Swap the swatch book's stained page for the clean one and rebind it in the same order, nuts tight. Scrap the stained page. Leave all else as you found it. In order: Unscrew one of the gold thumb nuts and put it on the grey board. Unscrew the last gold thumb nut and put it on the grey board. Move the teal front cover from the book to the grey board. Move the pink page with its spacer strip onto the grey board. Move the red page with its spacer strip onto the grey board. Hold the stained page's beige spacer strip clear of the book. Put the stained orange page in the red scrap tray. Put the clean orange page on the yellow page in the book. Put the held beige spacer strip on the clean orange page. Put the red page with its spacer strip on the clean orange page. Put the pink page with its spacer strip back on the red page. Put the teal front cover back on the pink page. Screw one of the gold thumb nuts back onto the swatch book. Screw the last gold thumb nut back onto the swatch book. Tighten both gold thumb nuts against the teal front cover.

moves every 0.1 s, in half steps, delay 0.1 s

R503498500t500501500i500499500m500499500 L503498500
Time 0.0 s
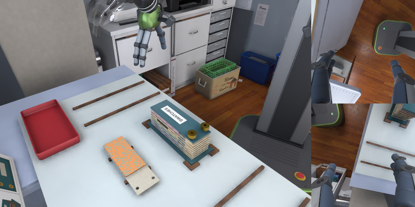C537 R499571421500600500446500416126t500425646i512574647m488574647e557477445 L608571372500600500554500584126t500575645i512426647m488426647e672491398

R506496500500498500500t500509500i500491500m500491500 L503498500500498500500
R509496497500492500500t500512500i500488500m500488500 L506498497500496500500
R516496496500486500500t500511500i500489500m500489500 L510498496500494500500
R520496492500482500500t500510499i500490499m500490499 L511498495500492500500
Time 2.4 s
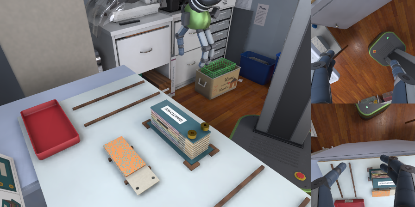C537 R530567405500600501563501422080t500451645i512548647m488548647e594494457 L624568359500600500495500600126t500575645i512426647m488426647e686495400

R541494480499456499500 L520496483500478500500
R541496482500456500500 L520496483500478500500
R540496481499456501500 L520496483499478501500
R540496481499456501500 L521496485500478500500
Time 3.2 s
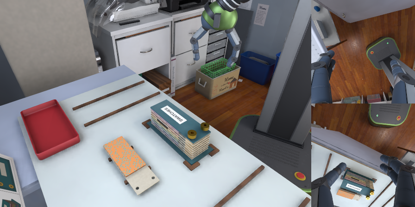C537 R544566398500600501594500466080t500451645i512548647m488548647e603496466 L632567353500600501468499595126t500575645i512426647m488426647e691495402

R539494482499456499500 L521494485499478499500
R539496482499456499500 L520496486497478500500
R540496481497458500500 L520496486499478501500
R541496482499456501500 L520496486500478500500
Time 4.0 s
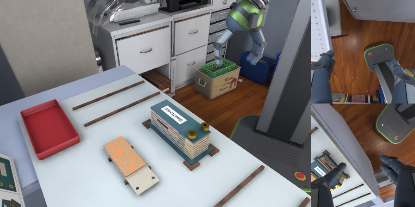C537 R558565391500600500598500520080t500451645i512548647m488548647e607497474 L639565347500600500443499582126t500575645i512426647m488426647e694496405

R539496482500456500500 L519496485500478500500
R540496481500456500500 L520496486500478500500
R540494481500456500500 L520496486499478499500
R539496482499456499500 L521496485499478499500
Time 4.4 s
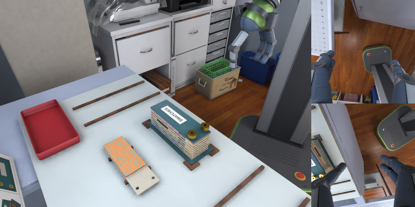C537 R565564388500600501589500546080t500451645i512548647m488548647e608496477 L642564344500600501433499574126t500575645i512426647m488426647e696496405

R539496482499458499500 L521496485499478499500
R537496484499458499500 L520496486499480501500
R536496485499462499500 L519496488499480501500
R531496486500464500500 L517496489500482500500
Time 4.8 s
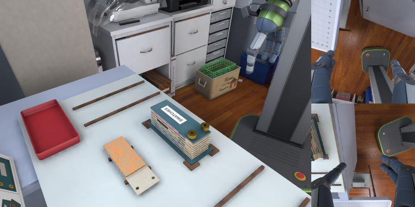C537 R572564384500600500573500568080t500451645i512548647m488548647e609496478 L646564341500600500423500564126t500575645i512426647m488426647e697496407

R527496488500470500500 L514496489500484500500
R524496488499474499500 L513496490500488500500
R521496490499478499500 L510496493500490500500
R517498495499482499500 L509496494500492500500
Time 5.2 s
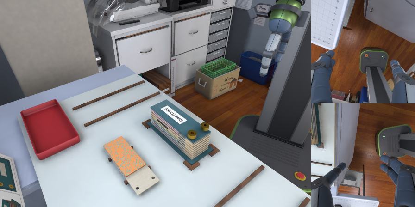C537 R577563382500600500560500580080t500451645i512548647m488548647e609496479 L648563339500600500418499557126t500575645i512426647m488426647e697496407

R511498497500488500500 L506498497500494500500
hold
hold
hold
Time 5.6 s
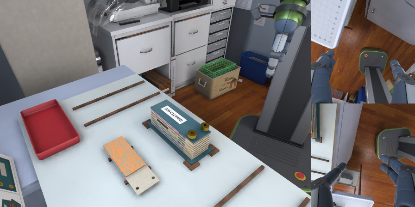C537 R579563381500600500554500584080t500451645i512548647m488548647e609496479 L649563338500600501416499554126t500575645i512426647m488426647e698496408

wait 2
L500498503
L501498504
R501498504
hold
L501498501
hold
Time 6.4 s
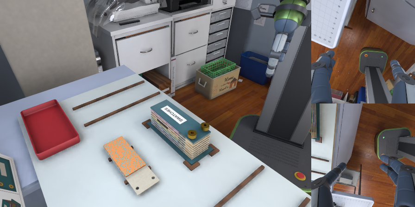C537 R579563382500600500554500584080t500451645i512548647m488548647e609496479 L649563338500600501416499554126t500575645i512426647m488426647e698496408

hold
B502498498
B508492492
B517484484
L493500501499500499500 B525475476
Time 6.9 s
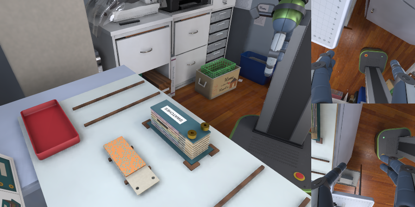C537 R577562382500600500555500584080t500451645i512548647m488548647e607496480 L647563338499600501416499555126t500575645i512426647m488426647e695496407

B531468469
L489500500 B537462464
R494502500 B542457460
B544454456
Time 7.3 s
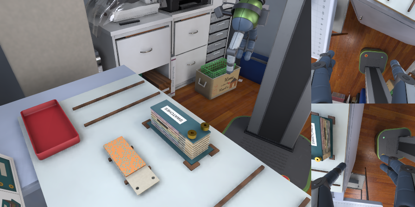C537 R552563387500600500562500578080t500451645i512548647m488548647e591496481 L618563337500600500421500562126t500575645i512426647m488426647e673496401

B545452454
B545452455
B544454457
B541458459
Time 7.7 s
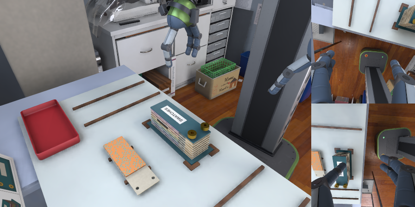C537 R515563397500600501572500569080t500451645i512548647m488548647e567496486 L574563339500600500430500572126t500575645i512426647m488426647e637496396

B536462463
B531468469
B525475476
B517483483
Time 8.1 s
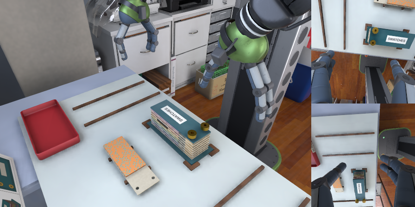C537 R485563411501600500579499561080t500451645i512548647m488548647e548496493 L537563347500600500439500579126t500575645i512426647m488426647e607496396

B508492491
hold
hold
hold
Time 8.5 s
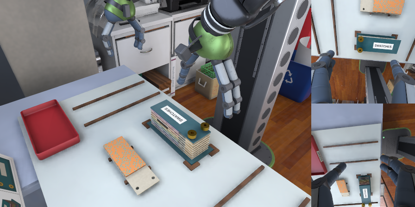C537 R478563415500600500581500558080t500451645i512548647m488548647e542496495 L527563349500600500442500581126t500575645i512426647m488426647e599496396

hold
hold
hold
hold
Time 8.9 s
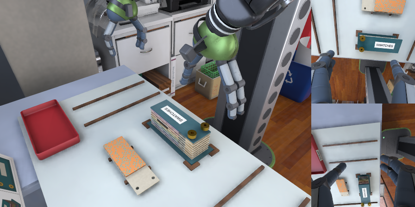C537 R479563415500600500581500558080t500451645i512548647m488548647e542496495 L529563349500600500442500581126t500575645i512426647m488426647e599496396

hold
hold
hold
hold
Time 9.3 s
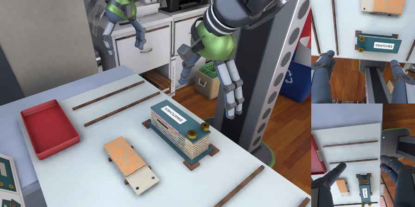C537 R478563415500600500581500558080t500451645i512548647m488548647e542496495 L528563349500600500442500581126t500575645i512426647m488426647e599496396

hold
hold
R501498501 L501498501
Re501512501 Le501512501
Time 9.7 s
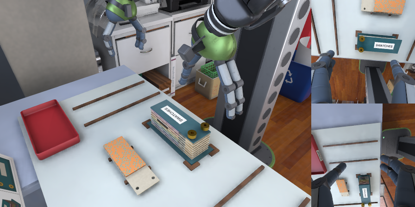C537 R478563415500600500581500558080t500451645i512548647m488548647e542496495 L528563349500600500442500581126t500575645i512426647m488426647e599496396

Re501520501 Le501520501
R501498501e501528501 Le501528501
Re501532501 L501496501e500532500
Re500536500 Le500536500
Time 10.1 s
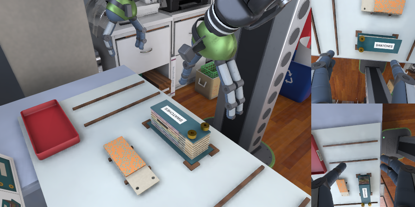C537 R478563415500600500581500558080t500451645i512548647m488548647e542499495 L528563349500600500441500581126t500575645i512426647m488426647e599499396

R501498501e500540500 Le500540500
Re500544500 Le500544500
Re499548499 Le499548499
Re499550499 Le497550497
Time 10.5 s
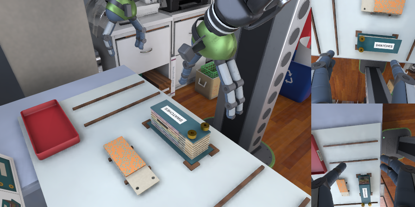C537 R478563415500600500581500558080t500451645i512548647m488548647e543506496 L528563349500600500442500581126t500575645i512426647m488426647e599506396

R501498501e497550497 Le496550496
Re496550496 Le496550496
Re496550493 Le494550494
Re496550493 Le493550493
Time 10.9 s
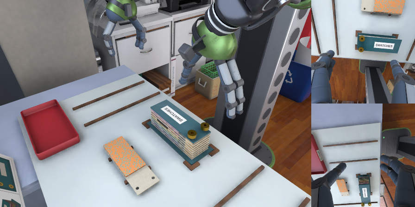C537 R478563415500600500581500558080t500451645i512548647m488548647e542515495 L528563349500600500442500581126t500575645i512426647m488426647e599515396

Re494550491 Le493550493
Re493550490 Le492550491
R501500501e493552490 Le492550491
Re493546490 L501500501e492546491
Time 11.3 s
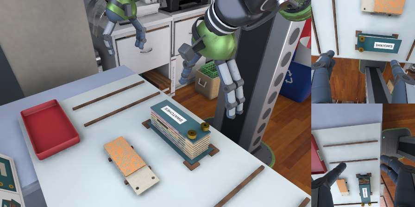C537 R478563415500600500581500558080t500451645i512548647m488548647e542524494 L528563349500600500441500581126t500575645i512426647m488426647e598524395

Re493540490 Le492538491
Re493532490 Le493530493
Re494526491 Le493524493
R501500501 L501500501
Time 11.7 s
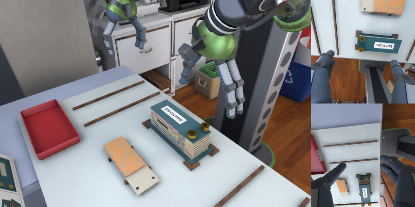C537 R478563415500600500581500558080t500451645i512548647m488548647e541531493 L528563349500600500441500581126t500575645i512426647m488426647e597531394

hold
hold
hold
hold
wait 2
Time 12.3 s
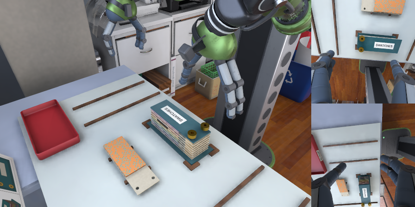C537 R478563415500600500581500558080t500451645i512548647m488548647e540533492 L528563349500600500442500581126t500575645i512426647m488426647e597533393

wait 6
L501506501t500494500i500506500m500506500
L501512501t500488500i500512500m500512500
L503520500t500488500i500512500m500512500
L503524497t500489500i500511500m500511500
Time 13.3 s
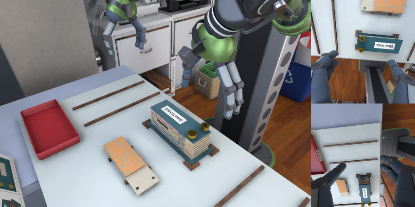C537 R478563415500600500581500558080t500451645i512548647m488548647e540533492 L528564349500600500442500581114t500567646i512435647m488435647e597533394

L504530496t500489500i500511500m500511500
L506532497t500489500i500511500m500511500
L506534497t500489500i500511500m500511500
L504534496t500489500i500511500m500511500
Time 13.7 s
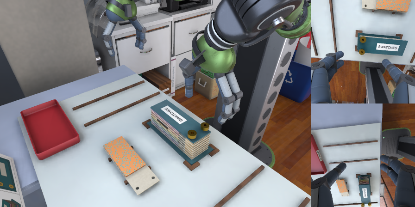C537 R478563415500600500581500558080t500451645i512548647m488548647e540533492 L529570348500600500442500581088t500553646i512448647m488448647e598533394

L503534497t500489500i500511500m500511500
L504530499t500489500i500511500m500511500
L503524500t500489500i500512500m500512500
L503518500t500488500i500512500m500512500
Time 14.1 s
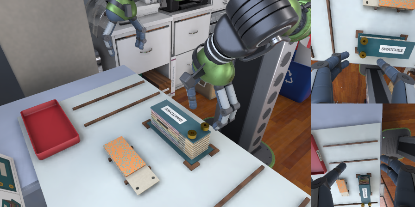C537 R478563415500600500581500558080t500451645i512548647m488548647e540533492 L529576347500600500441500581061t500540646i512461647m488461647e598533395

L503510500t500488500i500512500m500512500
Lt500489497i500508498m500508498
Lt500497500i500503500m500503500
Lt500490497i500508498m500508498
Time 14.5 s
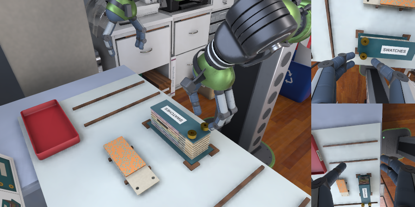C537 R478563415500600500581500558080t500451645i512548647m488548647e540533492 L530578347500600500441500581035t500526645i512474646m488474646e599533395

Lt500480493i500516496m500516496
Lt500497500i500502500m500502500
L500502503t500504503i500499502m500499502
L500508503
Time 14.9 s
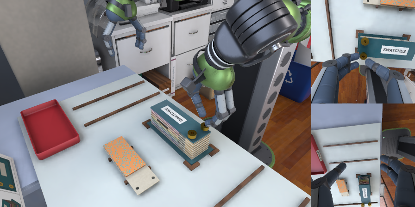C537 R478563415500600500581500558080t500451645i512548647m488548647e540533492 L530578347500600500441500581017t500516642i512482645m488482645e599533395

L500514503t500504502
L501520501
L501522501
L501522501
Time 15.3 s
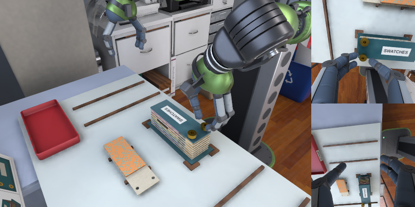C537 R478563415500600500581500558080t500451645i512548647m488548647e540533492 L529581347500600500442500581026t500522646i512479647m488479647e599533396

L501518501
L501514501
L501508501
hold
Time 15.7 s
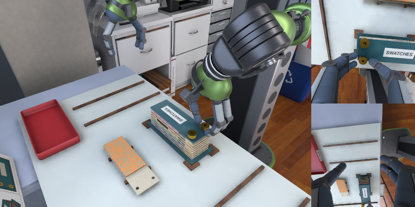C537 R478563415500600500581500558080t500451645i512548647m488548647e540533492 L529584347500600500442500581026t500522646i512479647m488479647e599533396

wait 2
L503500500
L503502500
L503504500
hold
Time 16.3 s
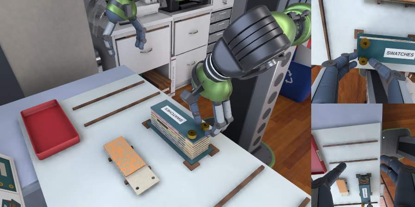C537 R478563415500600500581500558080t500451645i512548647m488548647e540533492 L530584347500600500442500581026t500522646i512479647m488479647e599533396

hold
hold
Lt500495500i500505500m500505500
hold
Lt500495500i500506500m500506500
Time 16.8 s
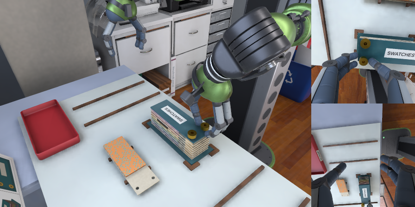C537 R478563415500600500581500558080t500451645i512548647m488548647e540533492 L530585347500600500442500581022t500520646i512481647m488481647e599533396

Lt500499500i500506500m500506500
Li500506500m500506500
Li500506500m500506500
Li500501500m500506500
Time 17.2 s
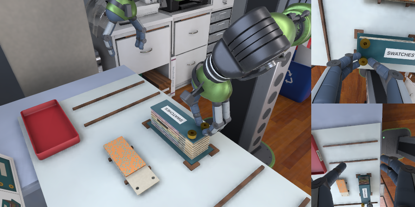C537 R478563415500600500581500558080t500451645i512548647m488548647e540533492 L530585347500600500442500581014t500519646i512487647m488487647e599533396

Lt500495498i500503498m500503498
Lt500491497i500505497m500505497
Lt500489496i500507497m500506497
Lt500492497i500505498m500505498
hold
hold
Lt500492498
Li500506498
Lt500492497
hold
Lt500491497m500506498
hold
hold
hold
Li500507498
hold
Lt500490496i500507497m500507497
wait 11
L501498501500492500500
L501498501500480500500
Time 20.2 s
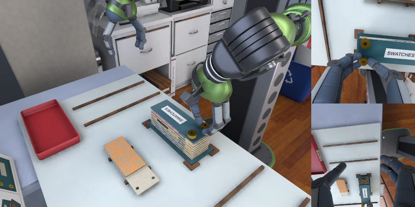C537 R478563415500600500581500558080t500451645i512548647m488548647e540533492 L530585347500600500442500581011t500517645i512488646m488489646e599533396

L501498501500468500500
L501498501500464500500
L501498501500462500500
L500498500499462501500
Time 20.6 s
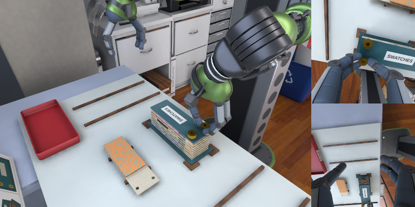C537 R478563415500600500581500558080t500451645i512548647m488548647e540533492 L530585347500600500429500571011t500517645i512489646m488489646e601533398

L501498501499462501500
L501498501499464501500
L501498501500464500500
L501498501500462500500
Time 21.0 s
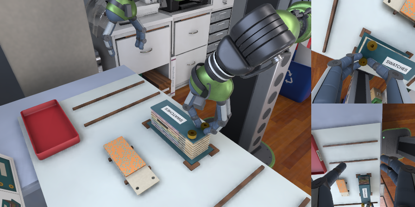C537 R478563415500600500581500558080t500451645i512548647m488548647e540533492 L530585347500600500415500553010t500516644i512490646m488489646e604533401

L501498501500462500500
L501498501499462501500
L503498500499462501500i500504499m500509497
L504498501499462501500
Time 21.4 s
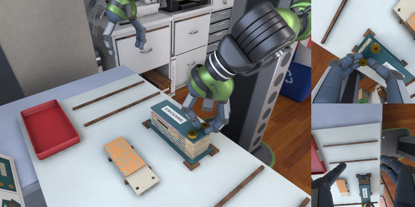C537 R478563415500600500581500558080t500451645i512548647m488548647e540533492 L530585347500600500405500532010t500516644i512491645m488487647e606533403

L501498501500462500500
L501498501500462500500i500501499m500511495
L500500503500462500500
L501498504499462501500
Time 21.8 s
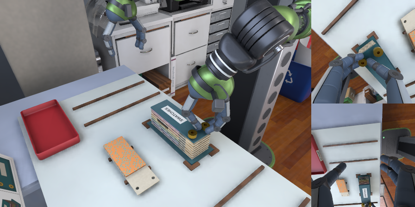C537 R478563415500600500581500558080t500451645i512548647m488548647e540533492 L530585347500600500400500509009t500516644i512493645m488486647e609533406

L500498503499468501500t500492498i500499500m500513495
hold
hold
hold
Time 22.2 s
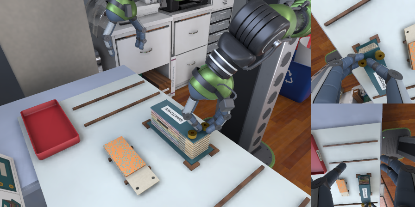C537 R478563415500600500581500558080t500451645i512548647m488548647e540533492 L530585347500600500400500490009t500515645i512493645m488485647e611533407

hold
L501498501t500497499m500507498
Lt500501500i500501500m500501500
Lt500502500i500498500m500499500
Lt500503500i500497500m500498500
Lt500503500i500495500m500497499
Lt500502500i500496500
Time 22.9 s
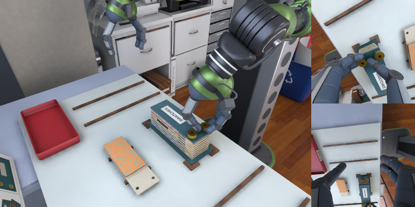C537 R478563415500600500581500558080t500451645i512548647m488548647e540533492 L530585347500600499401500489013t500518645i512492645m488483648e611533407

Lt500499500
Lt500499500i500498500
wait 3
Li500501500
Li500498500
Lt500501500i500496501
hold
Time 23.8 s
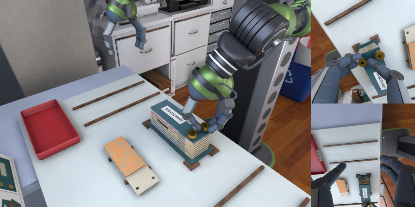C537 R478563415500600500581500558080t500451645i512548647m488548647e540533492 L530585347500600499401500489017t500518645i512488645m488481647e611533407

Li500496501
Li500497501m500501500
Lt500501501
Li500498501
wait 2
L501500501500512500500
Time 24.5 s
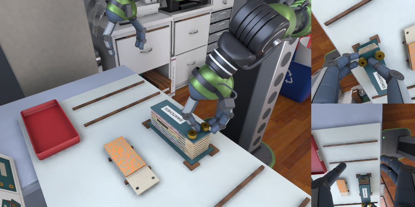C537 R478563415500600500581500558080t500451645i512548647m488548647e540533492 L530585347500600499401500489021t500520646i512482647m488481647e611533407

L501500501500532500500
L504500501500550500500
L504500501500560500500
L503498500500562500500
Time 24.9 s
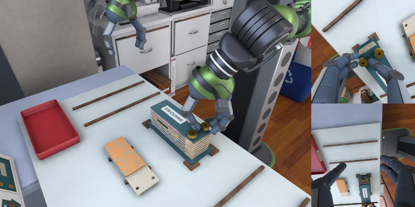C537 R478563415500600500581500558080t500451645i512548647m488548647e540533492 L530585347500600499400500510021t500520646i512482647m488482647e610533406

L503500500500564500500
L501500501500562500500t500500499
L501500501501562499500
L501500501501562499500
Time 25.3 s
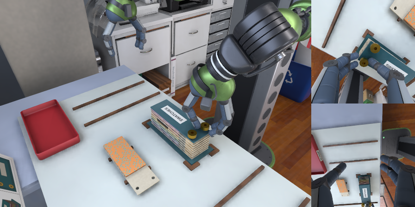C537 R478563415500600500581500558080t500451645i512548647m488548647e540533492 L530585347499600499412500547022t500520645i512482647m488482647e605533403

L503498500501552499500t500499500
hold
L504498501500512500500
hold
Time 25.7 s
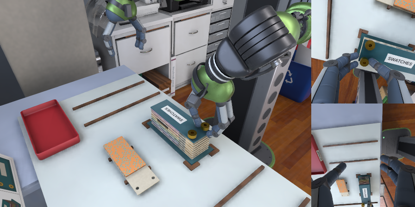C537 R478563415500600500581500558080t500451645i512548647m488548647e540533492 L530585347500600500428500569022t500521645i512482647m488482647e602533398

Lt500498500
hold
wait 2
Lt500499500i500505500m500505500
hold
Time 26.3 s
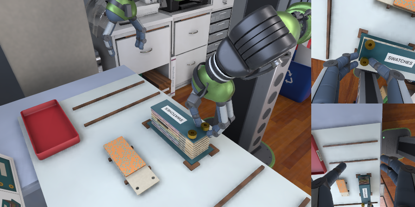C537 R478563415500600500581500558080t500451645i512548647m488548647e540533492 L530585347500600500428500570022t500521646i512482647m488482647e602533398

L501500501i500505500m500505500
Li500505500m500505500
Li500505500m500505500
Li500505500m500505500
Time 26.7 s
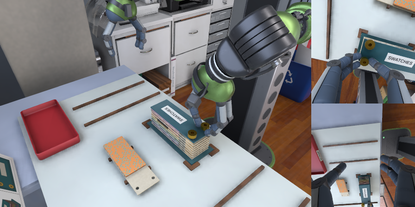C537 R478563415500600500581500558080t500451645i512548647m488548647e540533492 L530585347500600500428500570016t500521646i512488647m488488647e602533398

Li500506500m500506500
L501498501i500506500m500501500
Lt500496499i500502499m500503499
Lt500492497i500504497m500505497
Lt500488496i500506496m500508496
